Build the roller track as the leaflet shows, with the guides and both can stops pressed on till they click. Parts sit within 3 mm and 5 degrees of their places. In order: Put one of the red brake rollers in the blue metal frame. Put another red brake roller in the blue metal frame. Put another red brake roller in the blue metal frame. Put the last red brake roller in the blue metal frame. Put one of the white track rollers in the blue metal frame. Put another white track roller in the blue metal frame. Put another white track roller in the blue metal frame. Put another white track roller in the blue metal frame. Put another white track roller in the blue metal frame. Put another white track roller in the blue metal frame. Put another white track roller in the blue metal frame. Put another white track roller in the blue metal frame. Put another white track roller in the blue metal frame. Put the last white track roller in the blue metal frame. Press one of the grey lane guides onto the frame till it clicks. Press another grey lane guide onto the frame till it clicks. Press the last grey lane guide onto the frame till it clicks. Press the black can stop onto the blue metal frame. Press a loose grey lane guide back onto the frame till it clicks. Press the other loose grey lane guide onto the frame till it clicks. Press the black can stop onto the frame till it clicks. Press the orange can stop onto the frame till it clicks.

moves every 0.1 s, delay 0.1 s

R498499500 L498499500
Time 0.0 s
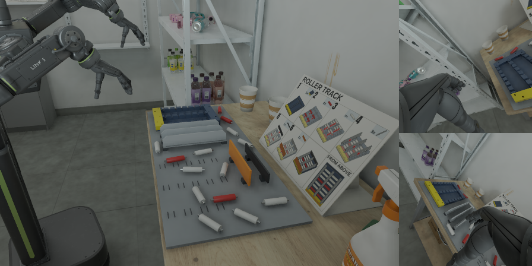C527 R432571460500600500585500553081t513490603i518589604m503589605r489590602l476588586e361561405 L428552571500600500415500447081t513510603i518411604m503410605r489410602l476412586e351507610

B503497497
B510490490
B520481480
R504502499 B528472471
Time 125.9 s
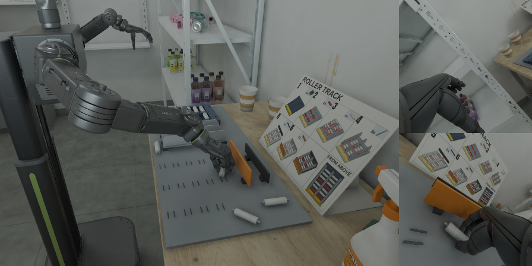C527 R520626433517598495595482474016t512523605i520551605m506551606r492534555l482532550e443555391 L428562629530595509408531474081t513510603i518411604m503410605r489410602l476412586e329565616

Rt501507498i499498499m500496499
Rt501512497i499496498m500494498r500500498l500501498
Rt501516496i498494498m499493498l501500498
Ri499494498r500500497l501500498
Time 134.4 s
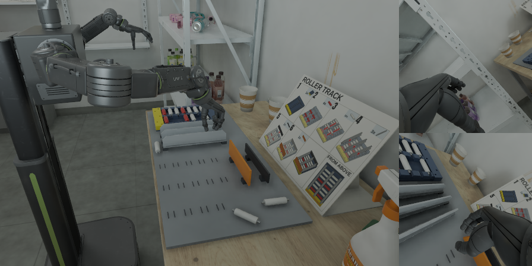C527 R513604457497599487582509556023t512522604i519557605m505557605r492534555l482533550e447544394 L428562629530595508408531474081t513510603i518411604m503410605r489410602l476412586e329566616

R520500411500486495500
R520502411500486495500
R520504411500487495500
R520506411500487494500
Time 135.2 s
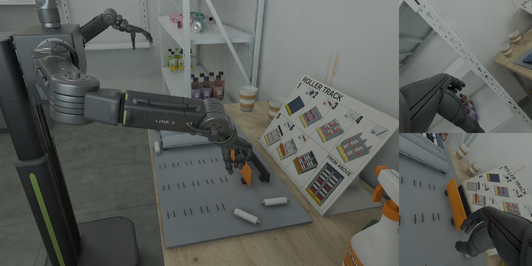C527 R526607403510599490564502576023t512522604i519557605m505557605r492534556l482533550e436547385 L428562629530595509408531474081t513510603i518411604m503410605r489410602l476412586e329565616

R515523436500493496500
R509524457
R504523477
R500516491
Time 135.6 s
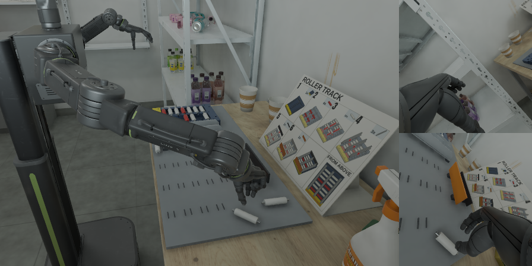C527 R531614384514599492559499581023t512522604i519557605m505557605r492534556l482533550e446553393 L428562629530595509408531474081t513510603i518411604m503410605r489410602l476412586e329565616

R499508498499499500500
hold
hold
R499500500
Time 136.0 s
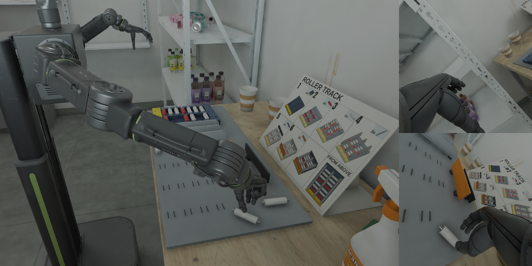C527 R531617382514599491558499582023t512522604i519557605m505557605r492534556l482533550e449557396 L428562629530595509408531474081t513510603i518411604m503410605r489410602l476412586e329565616

hold
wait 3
R499499501
R499499502
hold
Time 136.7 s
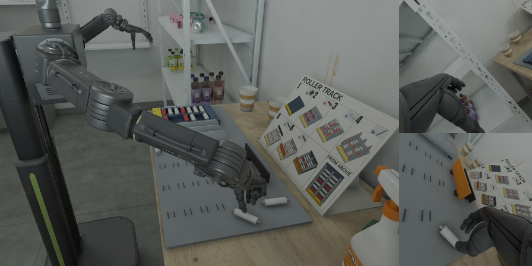C527 R531617382514599491558499582023t512522604i519557605m505557605r492534556l482533550e449557397 L428562629530595509408531474081t513510603i518411604m503410605r489410602l476412586e329565616

hold
hold
hold
R498506501t500496500i500504500m500504500
R497513501
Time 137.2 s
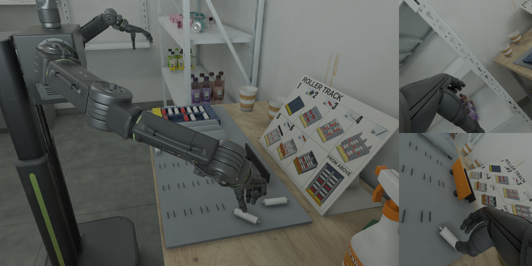C527 R531617383514599491558499582023t512522604i519557605m505557605r492534556l482533550e449556396 L428562629530595509408531474081t513510603i518411604m503410605r489410602l476412586e329565616

R498519501
R498520501
R499517501
R498513501
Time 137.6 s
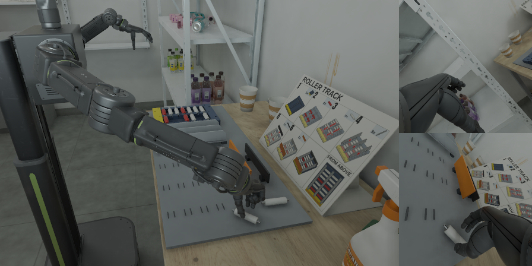C527 R530622383514599491558499582030t512518604i520561605m505561605r492534556l482533550e450559398 L428562629530595509408531474081t513510603i518411604m503410605r489410602l476412586e329565616

R499507501
hold
hold
hold
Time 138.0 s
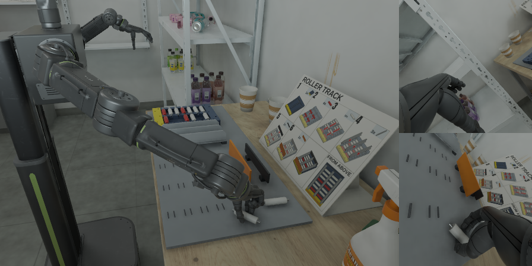C527 R530626383514599491558499582030t512518604i520561605m505561605r492534556l482533550e451562400 L428562629530595509408531474081t513510603i518411604m503410605r489410602l476412586e329565616

hold
Rt500506500i500496500m500496500
R499500500
Rt500506500i500496500m500496500
Rt500505500i500496500m500496500
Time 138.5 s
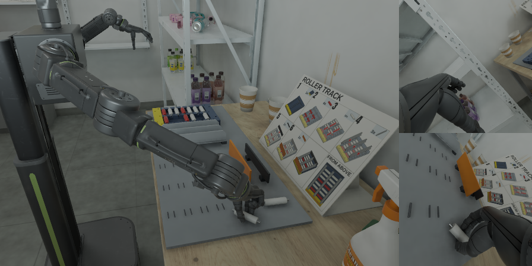C527 R530626383514599491558499582022t512523605i520557605m505557605r492534556l482533550e451562401 L428562629530595509408531474081t513510603i518411604m503410605r489410602l476412586e329565616

Rt500504500i500496500m500496500
Rt500504500i500496500m500496500
Rt500499500i500498500m500501500
Rt501505499m500499500
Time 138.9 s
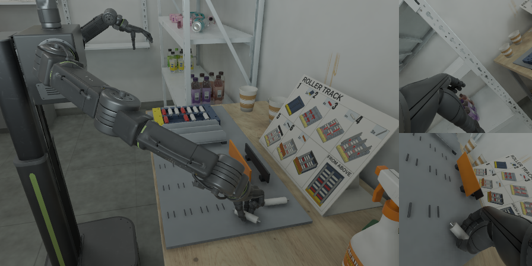C527 R530626383514599491558499582016t512526605i520554605m505554605r492534556l482533550e451562401 L428562629530595509408531474081t513510603i518411604m503410605r489410602l476412586e329565616

Rt501510497i500497499m500497499r500500498l500500498
Rt501513496i499495498m500495498
R498494501t501511496m500495498r500500497l501500498
R498485501t501511497i499493498m500494498l501501498
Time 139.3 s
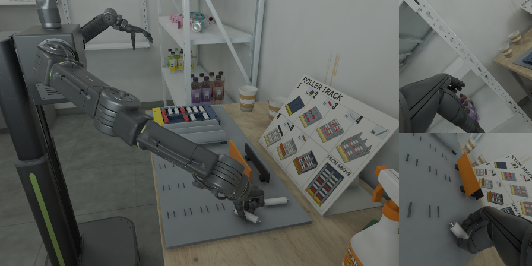C527 R530626383514599491558499582014t513528604i520554605m505554605r492534554l482533549e451562401 L428562629530595509408531474081t513510603i518411604m503410605r489410602l476412586e329565616

R497473510500502500500r500500498
R494464526501504500500r500500498l500500498
R489461547502508500500r500500498l500500498
R484463566504510500500
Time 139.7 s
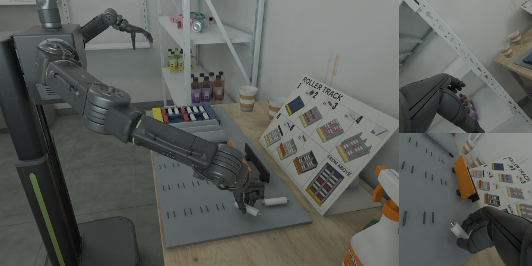C527 R530620386513599490559500581013t513528604i520553605m505554605r492534552l482534546e446556394 L428562629530595509408531474081t513510603i518411604m503410605r489410602l476412586e329565616

R481469579505512500500i499495499r500500498l500500498
R481475587505513500500
R481480591505514500500
R481484592506514500500i500494498r500501498l500501499
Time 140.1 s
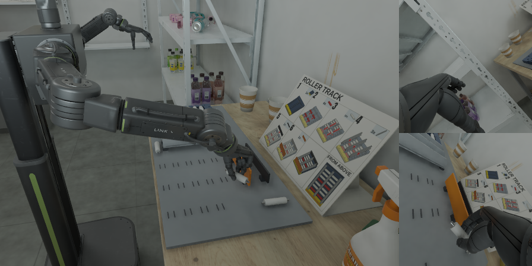C527 R525609412511599491570498571013t513528604i519554605m505554605r492534549l482534544e434549385 L428562629530595509408531474081t513510603i518411604m503410605r489410602l476412586e329565616

R481486592506514499500
R481489591506514499500
R481491591506514499500
R482493591506514499500
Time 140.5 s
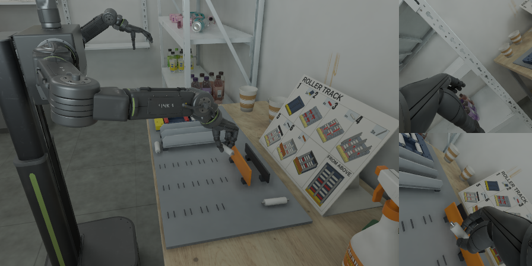C527 R520606438510599494580495560013t513528605i520553605m505554605r492535547l482535543e436549386 L428562629530595509408531474081t513510603i518411604m503410605r489410602l476412586e329565616

R482495590506514499500r499501499e540505534
R482497590505514499500e543506540
R481497590505514499500e546506549
R481499590505514498500
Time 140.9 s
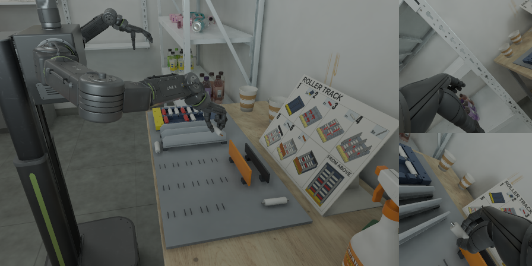C527 R514604467510599498588492547013t513528605i520553605m506554605r491536547l482535543e448550395 L428562629530595509408531474081t513510603i518411604m503410605r489410602l476412586e329565616

R481501590505513498500
R481504590505513498500
R480507589504513499500e536508583
R480509589504512499500e531493593
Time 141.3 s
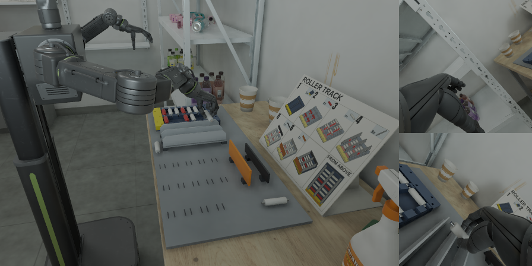C527 R509605497512599501594489533013t513528605i520553605m506554605r491536547l482535543e463554415 L428562629530595509408531474081t513510603i518411604m503410605r489410602l476412586e329566616

R481514584503511498500e523481594
R483519574503508498500e513480587
R487522555502506498500e505483571
R492524531e501490547
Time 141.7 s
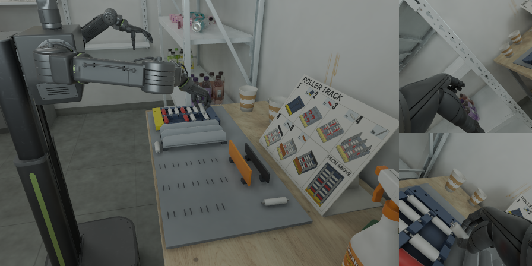C527 R503609525513599502597487520013t513528605i520553605m506554605r491536547l482535543e472551444 L428562629530595509408531474081t513510603i518411604m503410605r489410602l476412586e329565616

R496520512 Le502501501
R499512502
hold
hold
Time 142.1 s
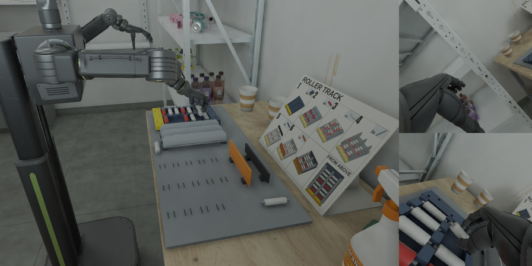C527 R502616533514599503597486517013t513528605i520553605m506554605r491536547l482535543e472548456 L428562629530595509408531474081t513510603i518411604m503410605r489410602l476412586e329566616

hold
R499500499
hold
hold
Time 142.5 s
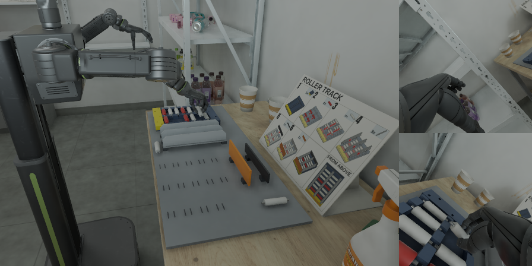C527 R502617533514599503597486518013t513528605i520553605m506554605r491536547l482535543e472548456 L428562629530595508408531474081t513510603i518411604m503410605r489410602l476412586e329566616

hold
hold
hold
R500499498
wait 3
R499503498496502499500t502512496
R499507498492503499500e498495519
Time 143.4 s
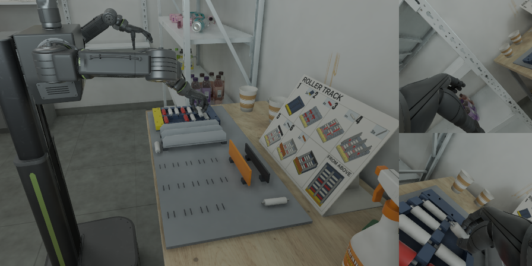C527 R502617533514599503597486517013t513528605i520553605m506554605r491536547l482535543e472548456 L428562629530595509408531474081t513510603i518411604m503410605r489410602l476412586e329566616

R498509498e498495519 Le501499501
R499508498495502499500
R499507496496501499500
R501505495495500499500
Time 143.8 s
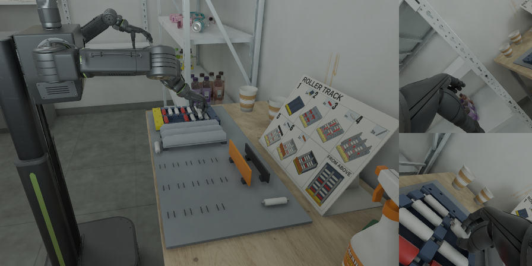C527 R502620532515599495598486516013t513528604i520553605m506554605r491536547l482535543e472547461 L428563629530595508408531474081t513510603i518411604m503410605r489410602l476412586e329565616

R500504496491500498500
R499504499488500497500
R499503500488500497500
R499502501490500498500
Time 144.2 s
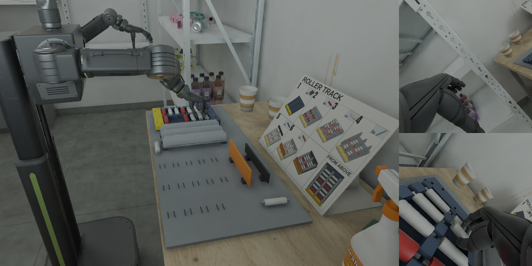C527 R502621532517597484597485518013t514528604i520553605m506554605r491536547l482535543e471548466 L428562629530595509408531474081t513510603i518411604m503410605r489410602l476412586e329565616

hold
R499499499497500499500
hold
R499499499
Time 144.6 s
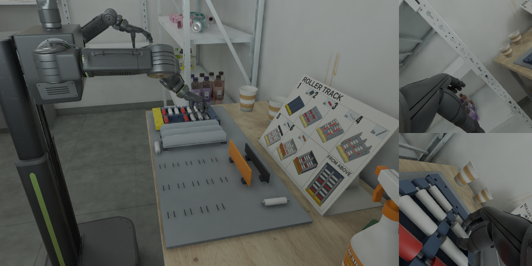C527 R502622532518596479597485518013t514528604i520554605m506554605r491536547l482535543e470548468 L428562629530595509408531474081t513510603i518411604m503410605r489410602l476412586e329565616

hold
hold
Rt500506498i499497499m500497499
Rt500501500i500499500m500499500
Rt500499500i500501500m500501500
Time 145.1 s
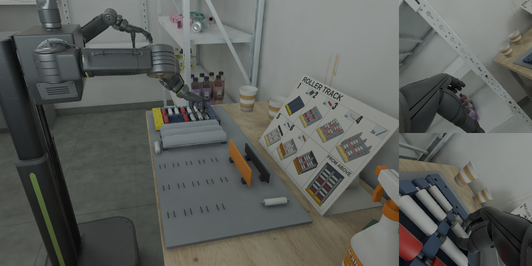C527 R502622532519596479597485518014t513527604i520554605m506554605r491536547l482535543e470548468 L428562629530595508408531474081t513510603i518411604m503410605r489410602l476412586e329565616

Rt500499500i500502500m500502500
Rt500499500i500502500m500502500
hold
Rt500498500r500500501l500500501
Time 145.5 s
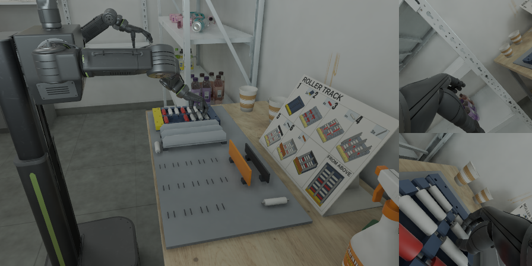C527 R502622532519596479597485518018t513526605i520556605m506556605r491536547l482535543e470548468 L428562629530595508408531474081t513510603i518411604m503410605r489410602l476412586e329565616

R499497499i500499500r500500503
R500489498t500498500r500499503l500498504e499486503 Le500499500
R502480495500501500500e499475502
R512472484502506500500r500500502l501499503e501471492
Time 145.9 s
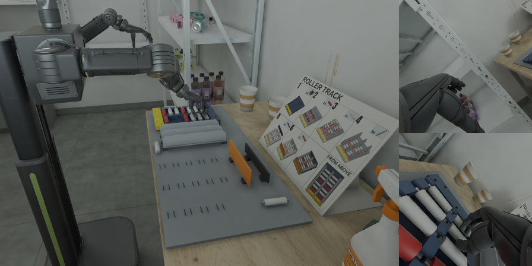C527 R502620532519596479597485518019t513524605i520555605m506556605r491535550l482533546e470544469 L428562629530595508408531474081t513510603i518411604m503410605r489410602l476412586e329566616

R525468471503512500500t499499500i500501500r500500502l501500503e502471482
R538469455505519500500l501500501e502470475
R547474442506523500500r500500502l500500502e501470471
R551479433507526499500e501478467
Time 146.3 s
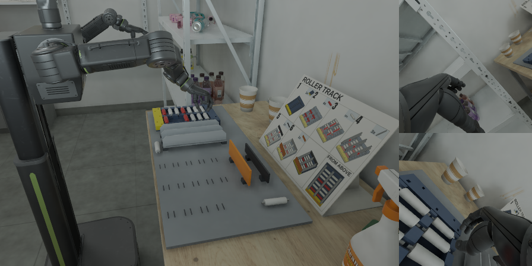C527 R510611522516597480599485504021t513523605i520556605m506556605r491535552l482533548e471535462 L428562629530595508408531474081t513510603i518411604m503410605r489410602l476412586e329565616

R552483428508528499500r500500502e501487464
R549486425507529498500e501496463
R546489422507529497500e500500462
R542492420507529496500r500499501e500504464
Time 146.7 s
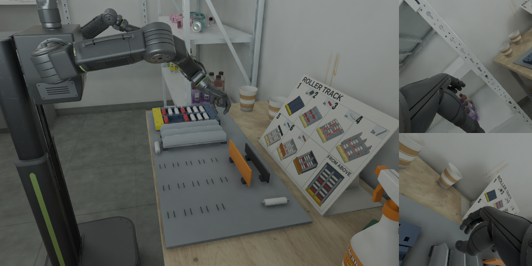C527 R525606503512598484596485477021t512523605i520556605m506556605r491535554l482533550e471531452 L428562629530595508408531474081t513510603i518411604m503410605r489410602l476412586e329566616

R540494419507529495500e499507466
R536496417506529495500e498508469
R532497416505529495500e497509471
R528499414505528494500e497510472
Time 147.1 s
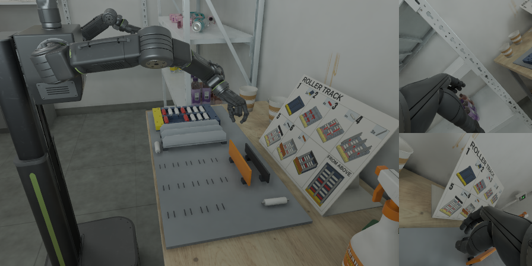C527 R540604474511599488580484443021t512523605i520556605m506556605r491534555l482533550e470533438 L428562629530595508408531474081t513510603i518411604m503410605r489410602l476412586e329566616

R525501413505528494500e496514472
R522503412504528493500
R519504412503528493500
R516506412502527493500
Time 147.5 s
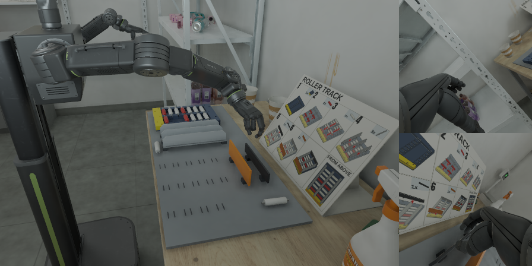C527 R547604450513599490560484422021t512523605i520556605m506556605r491534555l482533550e469537431 L428562629530595508408531474081t513510603i518411604m503410605r489410602l476412586e329566616

R512508412502526493500e496519486
R508511411502524493500e498520489
R505514413501522493500e498523494
R502519422500518495500
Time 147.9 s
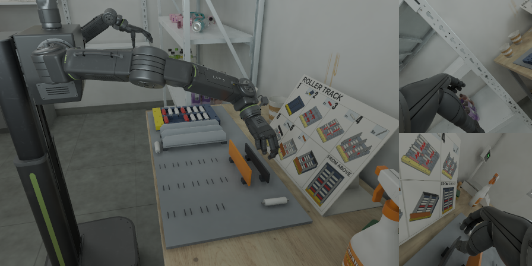C527 R552607422517598488534483407021t512523605i520556605m506556605r491534555l482533550e468543426 L428562629530595509408531474081t513510603i518411604m503410605r489410602l476412586e329566616

R500522435500514496500
R498524456
R498522475499504498500
R498516490
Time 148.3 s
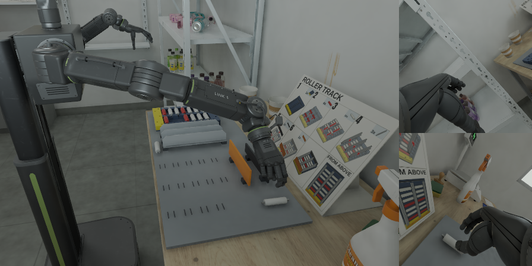C527 R553614398519597486516483403021t512523605i520556605m506556605r491534555l482533550e468553426 L428562629530595509408531474081t513510603i518411604m503410605r489410602l476412586e329565616

hold
hold
hold
hold
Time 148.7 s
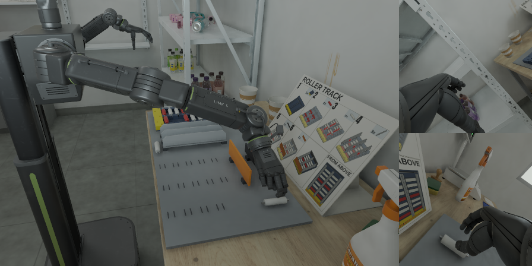C527 R553617396520597485515482403021t512523605i520556605m506556605r491534555l482533550e468555427 L428562629530595509408531474081t513510603i518411604m503410605r489410602l476412586e329565616

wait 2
R498499501
hold
R498499501
hold
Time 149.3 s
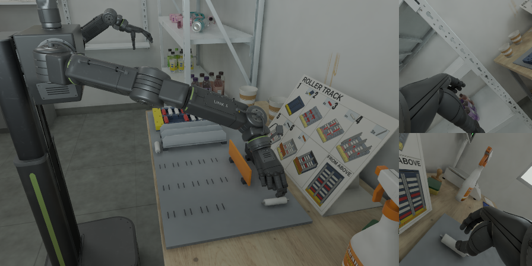C527 R553617397520597485515482403021t512523605i520556605m506556605r491534555l482533550e468555427 L428562629530595509408531474081t513510603i518411604m503410605r489410602l476412586e329565616

hold
hold
R498506500t500495500i499505500m500505500
R498513500
R498519500
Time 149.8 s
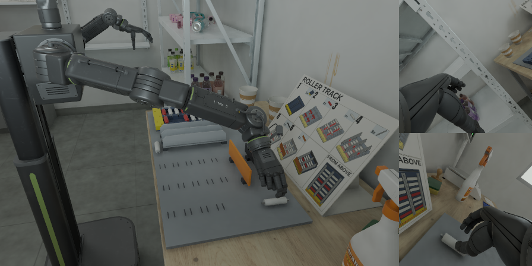C527 R553618397520597485515482403026t512520605i520559605m506559605r491534555l482533550e468555427 L428562629530595509408531474081t513510603i518411604m503410605r489410602l476412586e329565616

R499521500i500501500
R499518500
R499513500
R498507500
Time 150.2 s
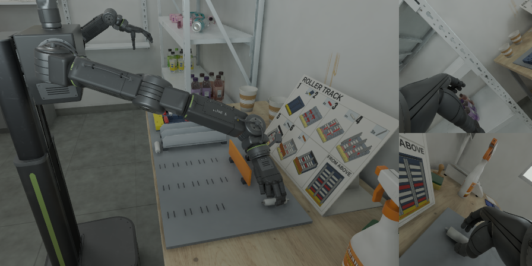C527 R553625397520597485515482403030t512518605i520561605m506561605r491534555l482533550e468562432 L428562629530595509408531474081t513510603i518411604m503410605r489410602l476412586e329565616

hold
hold
hold
Rt500499500
hold
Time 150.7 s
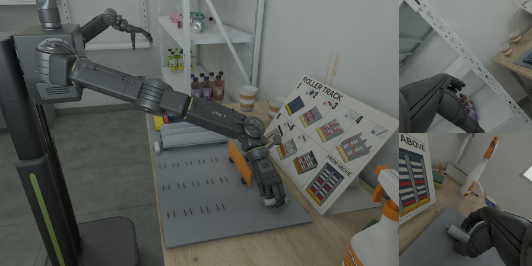C527 R553626397520597485515482403030t513519604i520561605m506561605r491534555l482533550e468565435 L428562629530595509408531474081t513510603i518411604m503410605r489410602l476412586e329565616

Rt500505500i500495500m500495500
R498501499
R498502499i500495500m500494500
Rt500505500i500495500m500494500
Rt500505500i500495500m500494500
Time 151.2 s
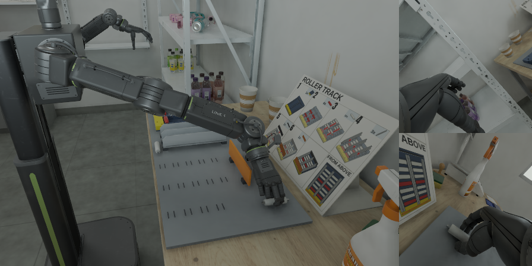C527 R553626397520597485515482403021t513521605i520555605m506554606r491534555l482533550e468565435 L428562629530595508408531474081t513510603i518411604m503410605r489410602l476412586e329565616

Rt500506500i500495500m500494500
Rt500507500i500495500m500494500
Rt500508499i500495500m499499499
Rt500506499i500499500m499498499
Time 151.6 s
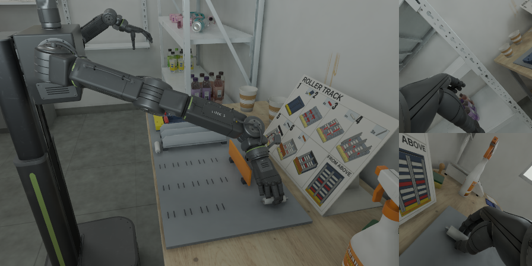C527 R552626398520597485515482403015t513522606i520550606m506550606r491534555l482533550e468565435 L428562629530595508408531474081t513510603i518411604m503410605r489410602l476412586e329565616

Rt500511497i500498499m499496498
R499500498t501515496i499496498m500493498r500500498l501500498
R499492498t501517495i499494497m500492497
R499480498r500500498
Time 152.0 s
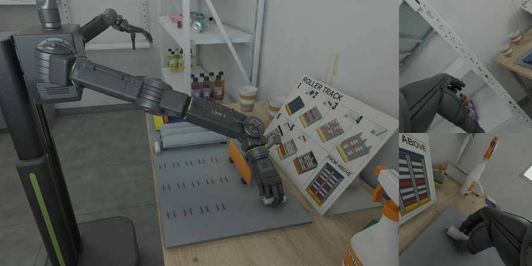C527 R553626397520597485515482403013t513524605i520550605m506550606r491534554l482533548e468564434 L428562629530595508408531474081t513510603i518411604m503410605r489410602l476412586e329565616

R496463502500498500500i499493498r500500498l501500498
R491451508501496500500t500513496i499494498m499493497r500500498
R481453525503490500500t500514496r500500498l500500498
R471462541505483499500t501515496i498493498r500500498l500500498
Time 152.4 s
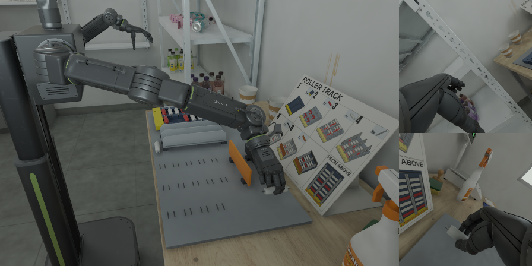C527 R551613400521597486519482403013t513524605i520550605m505550606r492534551l483533546e466549420 L428562629530595509408531474081t513510603i518411604m503410605r489410602l476412586e329566616

R462473556507477499500r500500498
R457480566508473500500r500501498l500501498e471473456
R454485571508471501500e474482465
R453489573508470502500e479488474
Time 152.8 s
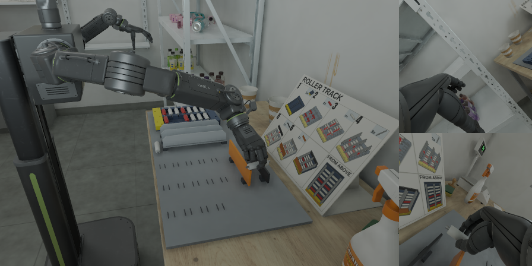C527 R539606420524597499544488411013t513524605i519550606m505550606r492534549l482534544e457539405 L428562629530595509408531474081t513510603i518411604m503410605r489410602l476412586e329566616

R452492574508470502500m500492496r500501498l500501499e483493480
R453493574509470503500e488494487
R453495574508470503500e492496491
R453496573508470504500e497497497
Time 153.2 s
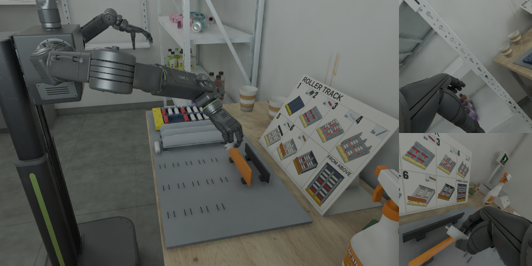C527 R524603444520597514571496429013t513524605i519550606m506549606r492535547l482535543e452537400 L428562629530595509408531474081t513510603i518411604m503410605r489410602l476412586e329565616

R453498574507470504500e502497502
R454499574507470505500e507498508
R454500574507470506500e512495516
R455501574506470506500
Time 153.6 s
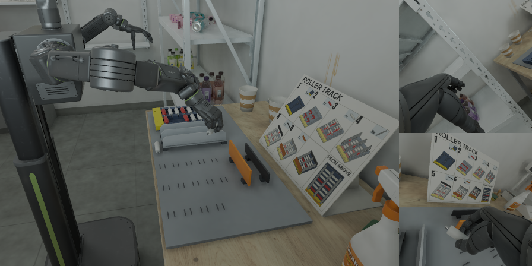C527 R510603468509596526590504456013t513524605i519550606m506549606r492535547l482535543e454536402 L428562629530595509408531474081t513510603i518411604m503410605r489410602l476412586e329565616

R454502575506471506500
R453504575505471506500e522497533
R452506575505472507500e524498540
R453507575504472507500e525499545
